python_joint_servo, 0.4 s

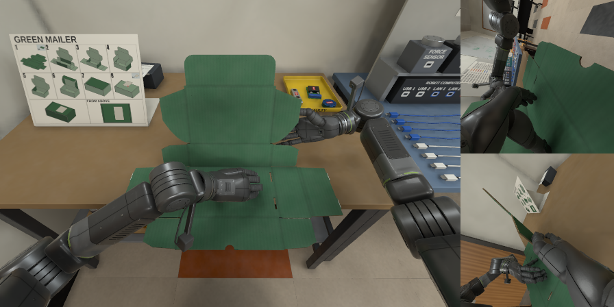R joints 67 26 -29 47 119 -104 22, 543 -161 908, -75 66 3, 62 71 -35, 42, tips 55 91 68, 27 143 97, 5 153 101, -18 144 98, -39 125 84. L joints 51 27 -53 121 42 -66 -33, 467 -14 794, 58 -6 -81, 4 100 -5, 93, tips 9 7 124, 19 -102 125, 4 -100 125, -13 -102 122, -28 -100 104. Torso joints 180. Base. Head 0 37. Camera 163 -1 1261, 69 0 -73, 0 -100 0
right.servo_j([1.166, 0.460, -0.503, 0.825, 2.072, -1.807, 0.390])
right.gripper.move(0.042)
right.move_thumb(0.055, 0.091, 0.068)
right.move_index(0.027, 0.143, 0.097)
right.move_middle(0.005, 0.153, 0.101)
right.move_ring(-0.018, 0.144, 0.098)
right.move_little(-0.039, 0.125, 0.084)
left.servo_j([0.882, 0.477, -0.930, 2.110, 0.733, -1.150, -0.576])
left.gripper.move(0.093)
left.move_thumb(0.009, 0.007, 0.124)
left.move_index(0.019, -0.102, 0.125)
left.move_middle(0.004, -0.100, 0.125)
left.move_ring(-0.013, -0.102, 0.122)
left.move_little(-0.028, -0.100, 0.104)
torso.move(0.180)
base.move(0.000, 0.000, 0.000)
head.move(0.001, 0.645)

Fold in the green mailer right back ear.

right.servo_j([1.278, 0.479, -0.606, 0.662, 1.842, -1.883, -0.087])
right.move_thumb(0.054, 0.091, 0.068)
right.move_index(0.027, 0.142, 0.097)
right.move_ring(-0.018, 0.145, 0.097)
left.servo_j([0.876, 0.476, -0.935, 2.104, 0.727, -1.151, -0.574])
left.gripper.move(0.092)
left.move_thumb(0.015, 0.007, 0.125)
left.move_index(0.021, -0.100, 0.126)
left.move_little(-0.028, -0.101, 0.105)
